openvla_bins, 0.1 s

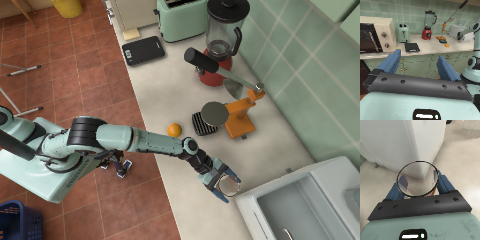R 181 249 632, 72 68 15, -62 72 -32, 73. L -777 -384 698, 99 -4 14, 8 94 -33, 94. Camera 753, -3 -42 -91

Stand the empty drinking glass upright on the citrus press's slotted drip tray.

117 117 132 128 126 124 171 128 128 128 128 128 128 255
